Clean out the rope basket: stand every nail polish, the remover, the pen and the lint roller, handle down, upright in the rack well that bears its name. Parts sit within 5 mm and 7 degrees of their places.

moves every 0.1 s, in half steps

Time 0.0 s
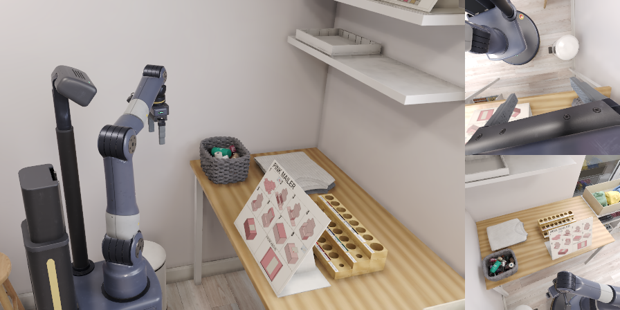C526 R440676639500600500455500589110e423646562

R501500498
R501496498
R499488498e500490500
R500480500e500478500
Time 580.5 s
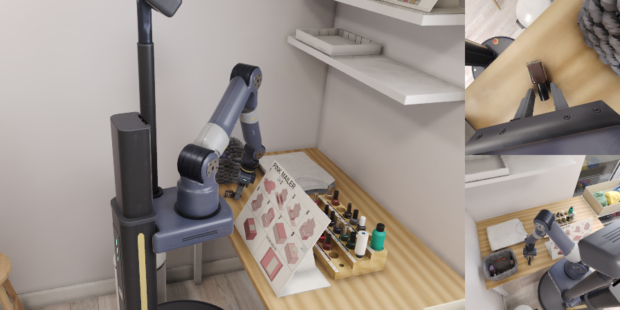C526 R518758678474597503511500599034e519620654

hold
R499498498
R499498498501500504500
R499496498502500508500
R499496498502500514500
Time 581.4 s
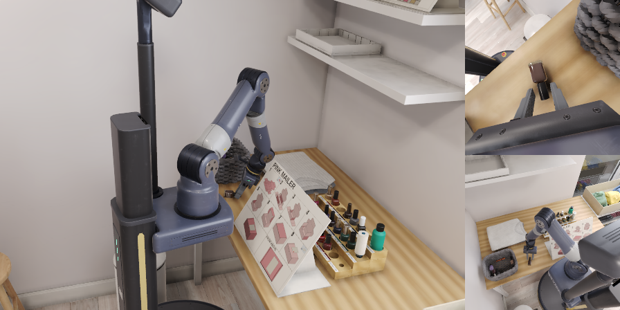C526 R518756678455589505511500599034e527624652

R499494498502500529500
R499494498502500530500
R499494498504500528500
R499494498504502528500
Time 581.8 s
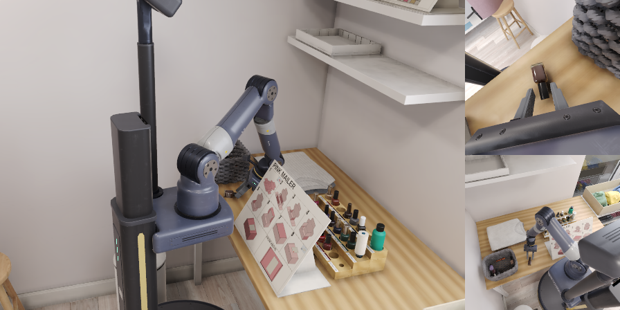C526 R518755678437577507511500599034e534631652

R499492498504500530500
R499494498506500529500
R501494498505500526500
R499496498502500522500
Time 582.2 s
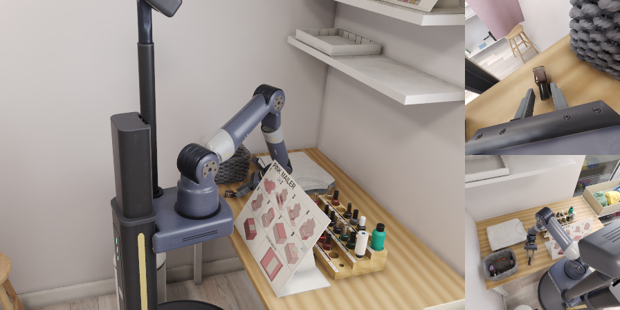C526 R518754678422562509511499599034e541639651

R499496498501500518500
R499498498501500512500
R499498498502500506500
hold
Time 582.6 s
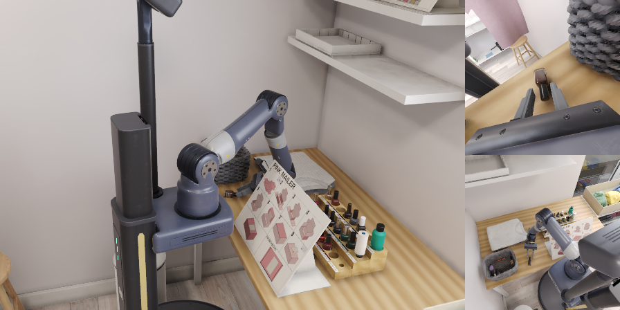C526 R518754678416554510511500599034e544644651

R499498498501500502500
hold
hold
R498500499
hold
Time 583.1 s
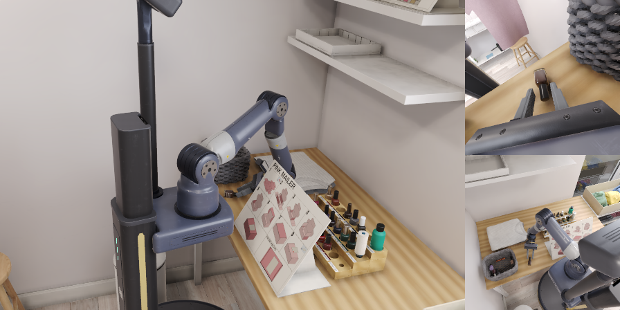C526 R518754678416553510511500599034e544644651

R495502497
R491506498
R491506498
R492506500
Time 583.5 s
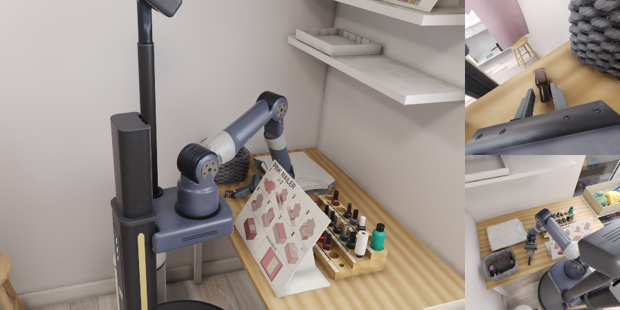C526 R516755678416553510511500599034e544645651

R492508500
R494506500
R496504499
hold
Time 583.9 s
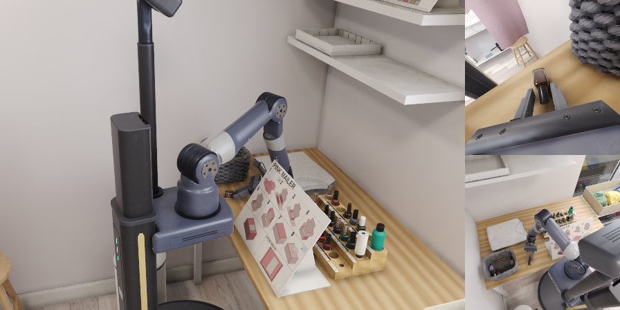C526 R515757678416553510511500599034e544646652

hold
hold
R499498498500500500495
hold
R499498498500500500495
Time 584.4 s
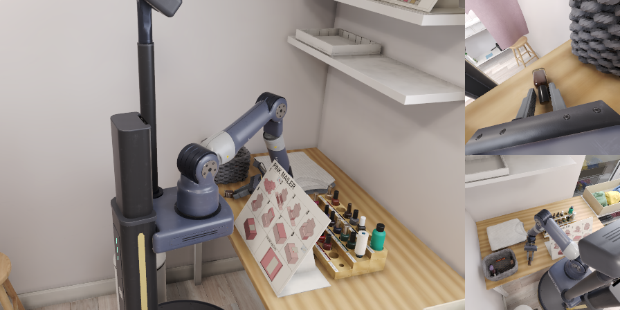C526 R515757678416553510511500599027e544646652

R499498498500500500495
R499498498500500500495
R499498498500500500495
R499500498500500500495
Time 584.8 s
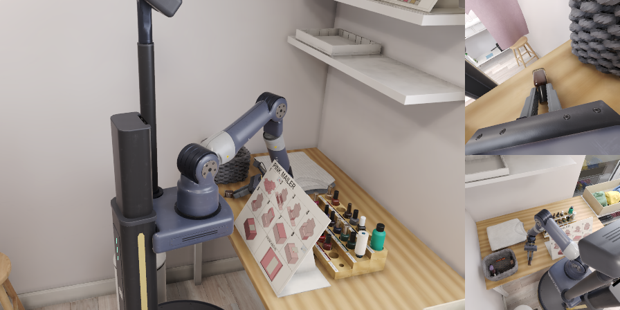C526 R515757678416553509511500599018e544646652

R499500498502500499495
hold
hold
R499500498499500498495
hold
